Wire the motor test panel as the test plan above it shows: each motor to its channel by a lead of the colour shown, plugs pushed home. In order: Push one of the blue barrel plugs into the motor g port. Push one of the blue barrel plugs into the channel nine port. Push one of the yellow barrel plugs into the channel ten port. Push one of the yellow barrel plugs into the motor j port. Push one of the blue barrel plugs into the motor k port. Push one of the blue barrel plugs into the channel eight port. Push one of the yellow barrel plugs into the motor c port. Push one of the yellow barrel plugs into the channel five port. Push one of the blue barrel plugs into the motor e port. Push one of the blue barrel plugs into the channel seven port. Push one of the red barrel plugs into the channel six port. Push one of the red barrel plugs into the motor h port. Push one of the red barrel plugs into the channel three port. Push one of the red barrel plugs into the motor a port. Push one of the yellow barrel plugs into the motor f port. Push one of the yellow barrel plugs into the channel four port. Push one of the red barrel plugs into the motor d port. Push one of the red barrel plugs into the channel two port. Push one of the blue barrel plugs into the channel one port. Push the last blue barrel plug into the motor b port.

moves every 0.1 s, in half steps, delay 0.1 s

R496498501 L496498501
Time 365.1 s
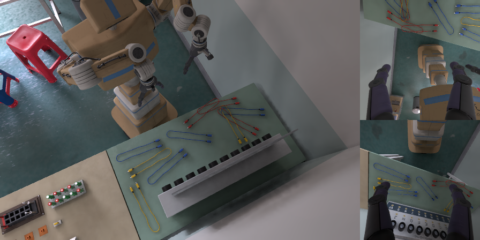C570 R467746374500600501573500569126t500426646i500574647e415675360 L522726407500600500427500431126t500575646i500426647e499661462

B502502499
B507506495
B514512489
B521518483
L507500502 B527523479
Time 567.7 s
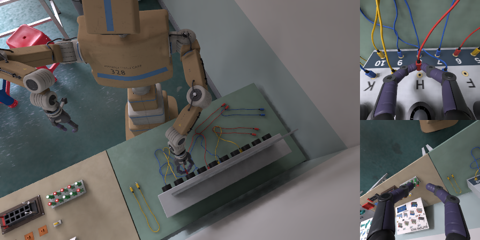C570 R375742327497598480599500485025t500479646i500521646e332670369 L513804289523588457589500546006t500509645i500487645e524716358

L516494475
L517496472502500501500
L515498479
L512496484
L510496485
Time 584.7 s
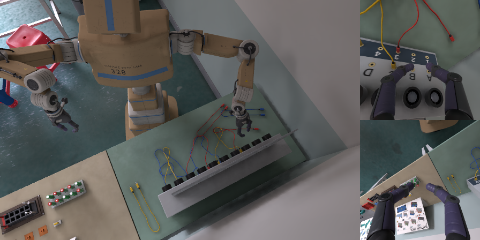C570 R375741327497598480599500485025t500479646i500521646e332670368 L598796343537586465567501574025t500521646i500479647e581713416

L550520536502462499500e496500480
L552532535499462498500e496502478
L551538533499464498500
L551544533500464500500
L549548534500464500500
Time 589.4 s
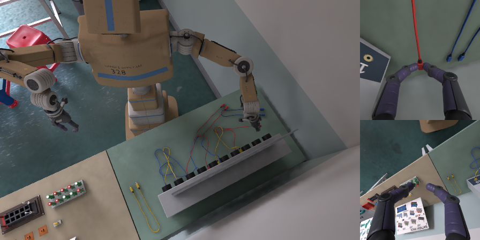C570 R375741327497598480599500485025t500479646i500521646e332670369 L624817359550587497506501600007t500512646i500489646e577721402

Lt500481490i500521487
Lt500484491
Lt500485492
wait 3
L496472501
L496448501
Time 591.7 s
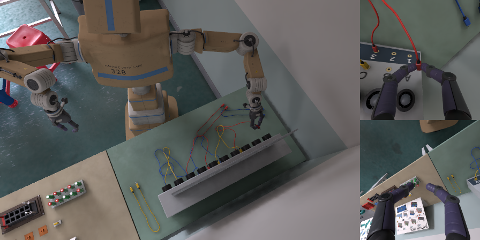C570 R375741327497598480599500485025t500479646i500521646e332670368 L615796352533587462576500565006t500509645i500486645e583715429

L492502479500536500500
L503520466500528500500
L509532454500518500500
L513534459e493500433
L512528469
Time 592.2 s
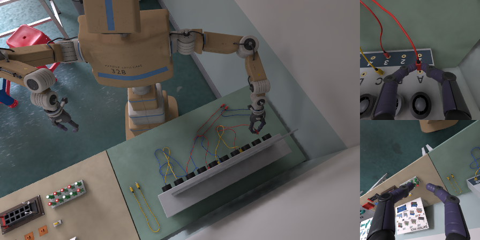C570 R375741327497598480599500485025t500479646i500521646e332670368 L615800344521587455591500542006t500509645i500486645e582715422

L508510483498500499500
L501502498
L499496502
hold
hold
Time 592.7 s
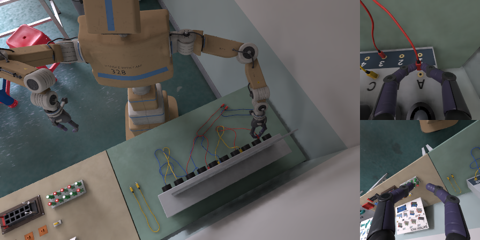C570 R375741327497598480599500485025t500479646i500521646e332670369 L617805339520587454591500541006t500509645i500486645e581716415

L503492489502500501500
L510490478505500503500
L512490476
L509494481
L508494483
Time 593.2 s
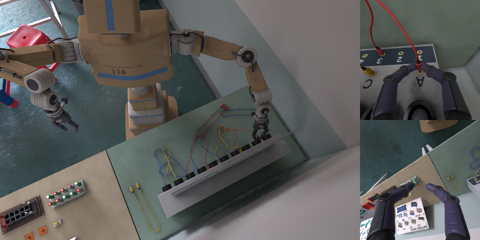C570 R375742326497598480599500485025t500479646i500521646e332670368 L619804335519588456591501541006t500509645i500486645e579716408

L506494484
L505496482
L505498480
hold
hold
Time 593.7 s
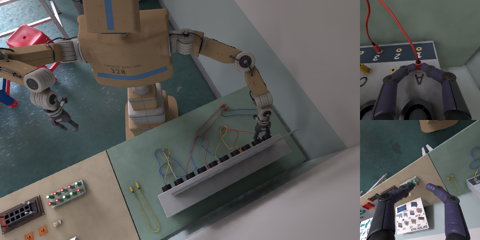C570 R375741327497598480599500485025t500479646i500521646e332670368 L621804332519588457591500541006t500508644i500486645e578717403

L498492494
L499490496
hold
hold
R515498502e518488497 Lt500489495i500518492
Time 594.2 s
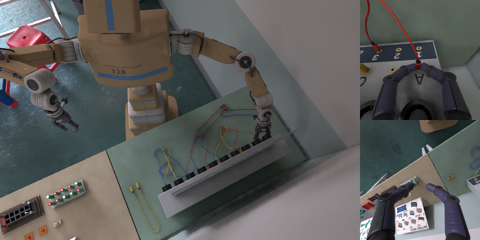C570 R375741327497598480599500485025t500479646i500521646e332670368 L621804332519588457591500541006t500509644i500486645e578717403

R540498501e538474495 Lt500496498i500506498
R566500498e562462492 L499492496t500501500i500499500
R584500496e581458491 L498490499t500503500i500497500
R594498500e588468487 L493478512t500504500i500495500
R592498502e584484480 L484462532i500496500
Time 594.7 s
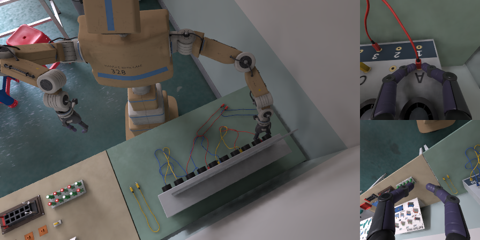C570 R389742326496598480599501485025t500479646i500521646e345663367 L621803331519588456591500541010t500511645i500484645e578717404

R592498502e585494477 L470450554t500506500i500498500
R594498500e588500481 L457448569t500506501i500499501
R592496502e590502487 L440448559502500501500t500506501
R588494504 L426446540505502503500i500499501
R570496503 L416442520507502504500
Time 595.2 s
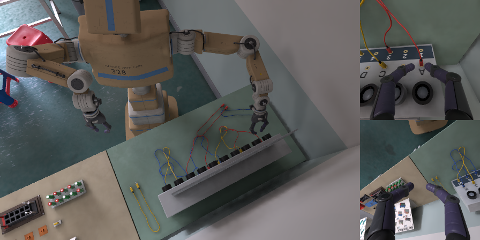C570 R414742326496598480599501485025t500479646i500521646e368660364 L612792343520588456591500541021t500519646i500481646e582713424

R544498502 L413442509510502505500
R520498503 L405444502510502505500t500501500
R503498503 L403450503509502504500
L399448504509502504500
L399446504510502505500
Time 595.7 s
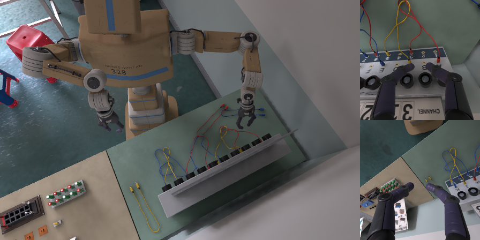C570 R426741327497598480599500485025t500479646i500521646e378661363 L589778346517591461592500540024t500521646i500480646e582710425

L402446501510502505500e489458447
L404444501512502505500e481436443
L406444500512500505500e473422443
L407444502509500504500e467418449
R497496503 L403444503509502504500e458410454
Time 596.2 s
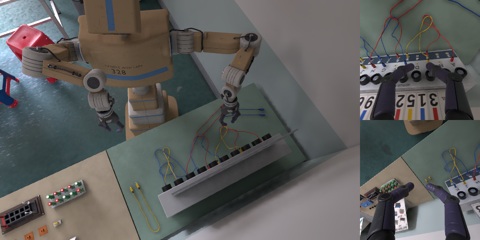C570 R426741326497598480599500485025t500479646i500521646e378661363 L564765345513594468592500538024t500521646i500480646e579697413

L404446507510502505500e449410459
L406448506510502505500e443418462
L405446502510502505500e437424462
L404446501510502505500e432426468
L409448501510502505500e432436472
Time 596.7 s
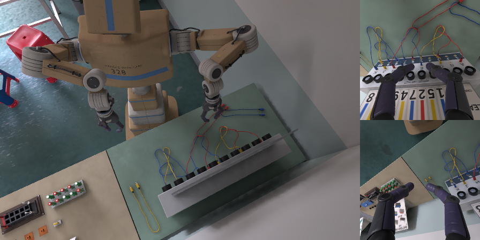C570 R426741327497598480599500485025t500479646i500521646e379661363 L540751345510596475593500537024t500521646i500480646e566675403

L430460502507500504500
L454472499505500503500
L477486500
L490492501
hold
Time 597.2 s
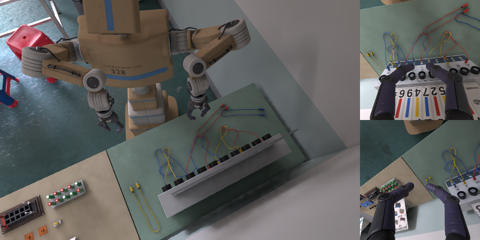C570 R426741327497598480599500485025t500479646i500521646e379661363 L524742345508598480593500537024t500521646i500480646e554664398

hold
L497498503
hold
R495498504 L497498503
R492498502 L497498503
hold
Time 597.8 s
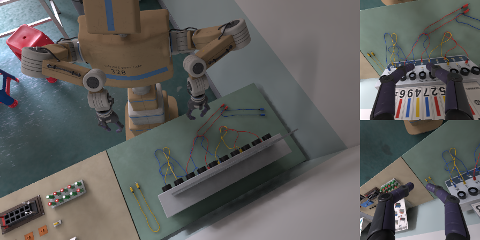C570 R426741327497598480599500485025t500479646i500521646e378661363 L524742345508598480593500537024t500521646i500480646e554664398

L497498503
hold
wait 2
B501501505
B503503514
B506504524
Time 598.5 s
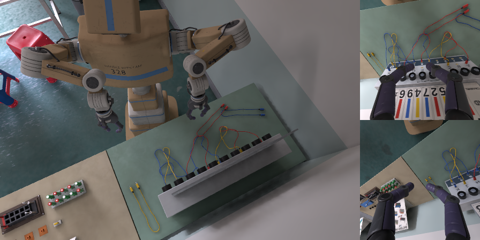C570 R426741326497598480599500486025t500479646i500521646e379661363 L525742345508598480593500537024t500521646i500480646e555665399

B508506533
B510508543
B512510550
B514511558
B516513566
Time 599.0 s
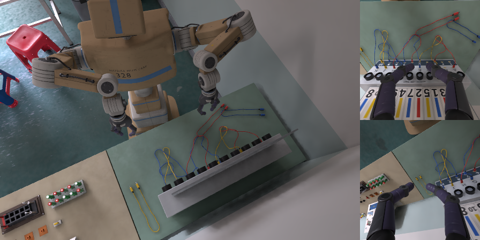C570 R443741321500598480600500499025t500479646i500521646e392661351 L539742353510598482587500549024t500521646i500480646e562665410

B517514571
R499498502 B517515574
B518516579
B519516581
B519516583
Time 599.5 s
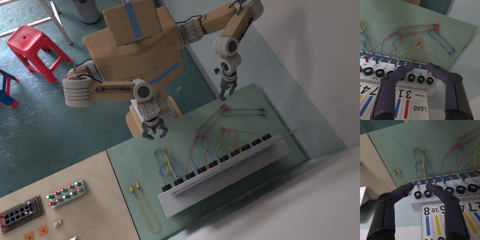C570 R480741319505598481597500525025t500479646i500521646e422661334 L564742375515598485571500570024t500521646i500480646e571665436

B519516581
B519516582
B518516580
B518515576
B517514571
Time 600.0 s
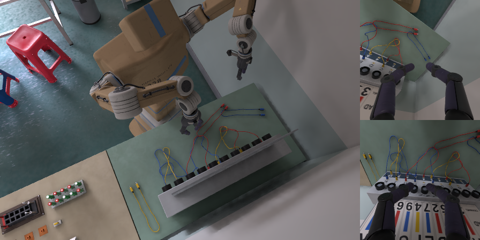C570 R521741328511598483585500553025t500479646i500521646e461661325 L584742406518598490547500588024t500521646i500480646e573665467

B515513563
B514512558
B512510551
B510508542
B508506534
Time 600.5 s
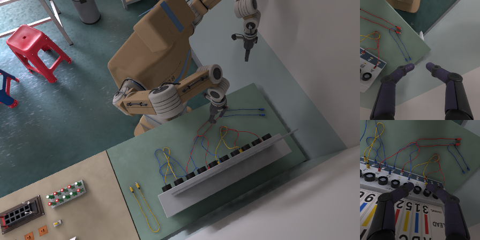C570 R550741343514598486570500571025t500479646i500521646e492661326 L593743434520598494525500597024t500521646i500480646e568665489

B506504525
B503503514
hold
hold
hold
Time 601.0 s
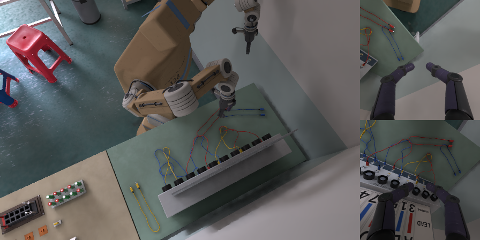C570 R558741349515598487564500577025t500479646i500521646e502661328 L594742443521598496518500598024t500521646i500480646e565664497

hold
hold
hold
hold
hold
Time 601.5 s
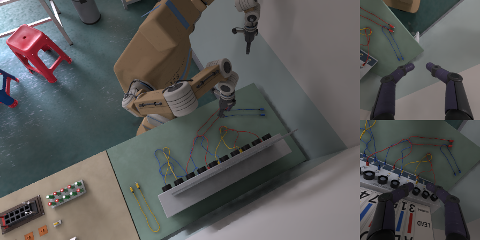C570 R558741349515598487564500576025t500479646i500521646e502661328 L594743443521598496518500598024t500521646i500480646e565665497

R493500498499488498500
R488502495499474498500
R488502495499466498500
R488500495499464496500
R490502493499462496500
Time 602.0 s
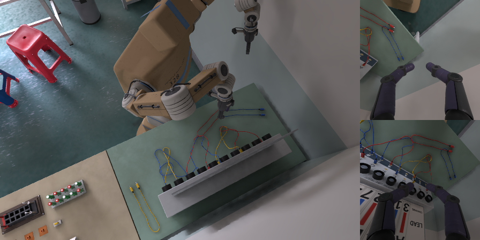C570 R556742348520598490546500589025t500479646i500521646e499660323 L594742443521598496518500598024t500521646i500480646e565665497

R489504491499462498500
R485506490499462498500
R482508489499462496500
R477510486499462496500e475504465
R475512484501464498500e475506464
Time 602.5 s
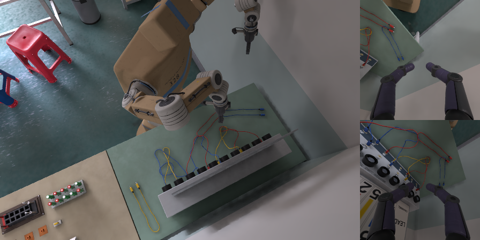C570 R554744346525597496515500599025t500479646i500521646e495661316 L594742443521598496518500598024t500521646i500480646e565665497

R472514483501462498500
R469516480501462498500
R465516479499462498500
R462516478499462496500
R462516478501462496500
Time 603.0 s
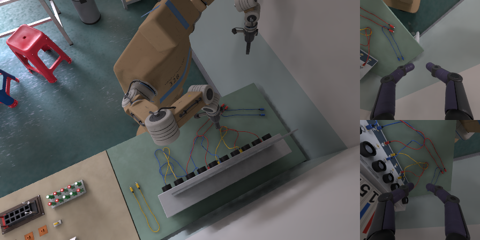C570 R547749342527596505480500598025t500479646i500521646e488664305 L594742443521598496518500598024t500521646i500480646e565665497

R464518477501464498500
R463522473502464499500
R460524470501464498500
R455526467501464498500e455530461
R451528466501462498500e450532463
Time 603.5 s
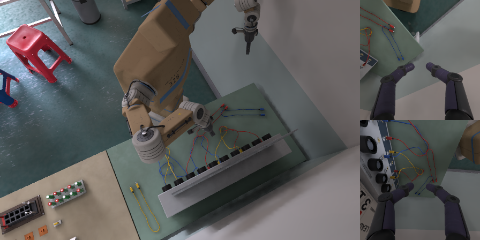C570 R537755334526595516449500586025t500479646i500521646e477671292 L594742443521598496518500598024t500521646i500480646e565665497

R446530464501462498500
R444530466501462498500e447550461
R442532465499462498500e448558463
R441532467500462500500e449560467
R439534470502464499500e449560475
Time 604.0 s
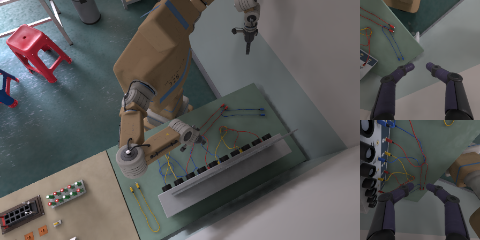C570 R523764325521594526422500563025t500479646i500521646e462683282 L594742443521598496518500598024t500521646i500480646e565665497

R433536471502464499500e447556482
R422540475500462500500e441564484
R415542481500462500500e439560491
R410546482502462499500e435554500
R411544482502462499500
